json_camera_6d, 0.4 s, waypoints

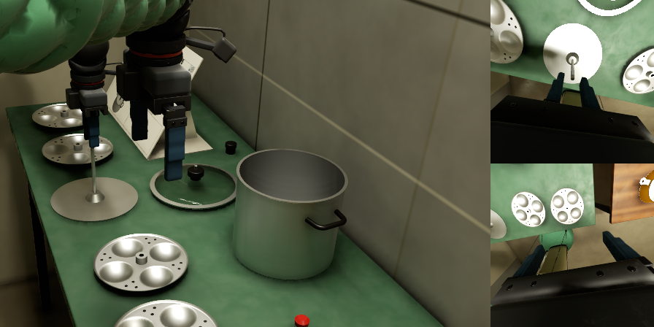R -116 -18 740, -8 88 46, 48 44 -76, 110. L -334 -56 1244, -7 88 46, 48 44 -76, 30. Base. Camera 1485, 7 -88 -46
{"right": {"position": [-0.116, -0.018, 0.740], "rotation": [0.875, -0.163, 0.456, 0.479, 0.438, -0.761], "gripper": 0.110}, "left": {"position": [-0.334, -0.056, 1.244], "rotation": [0.875, -0.165, 0.456, 0.479, 0.439, -0.760], "gripper": 0.030}, "base": [0.000, 0.000, 0.000]}

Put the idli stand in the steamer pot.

{"right": {"position": [-0.116, -0.018, 0.740], "rotation": [0.875, -0.164, 0.456, 0.479, 0.437, -0.761], "gripper": 0.110}, "left": {"position": [-0.338, -0.013, 1.268], "rotation": [0.875, -0.167, 0.455, 0.479, 0.438, -0.760], "gripper": 0.030}, "base": [0.000, 0.000, 0.000]}
